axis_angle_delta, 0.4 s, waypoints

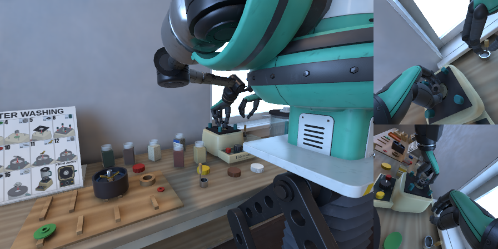R 540 -272 150, 12 24 -96, 42 87 26, 10, tips 15 35 124, 21 59 125, 4 60 125, -12 60 122, -27 62 109. L 522 -115 126, 0 0 -100, -100 -7 0, 22, tips 15 -28 124, 25 -64 125, 6 -65 125, -10 -43 56, -22 -42 51. Base. Camera -214 372 343, 90 -36 -24, -38 -92 -3

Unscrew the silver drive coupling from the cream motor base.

right position: 0.0 0.1 0.0; gripper: 1.0; thumb: 0.0 0.0 0.0; index: 0.0 0.0 0.0; middle: 0.0 0.0 0.0; ring: 0.0 0.0 0.0; little: 0.0 0.0 0.0
left position: 0.0 0.1 0.3; rotation: 0.02 -0.01 1.00 23.1; gripper: 0.7; thumb: 0.2 -2.1 -0.7; index: -0.2 1.0 -0.3; middle: 0.0 1.0 -0.4; ring: 0.0 0.0 0.0; little: 0.0 0.0 0.0
base: 0.0 0.0 0.0
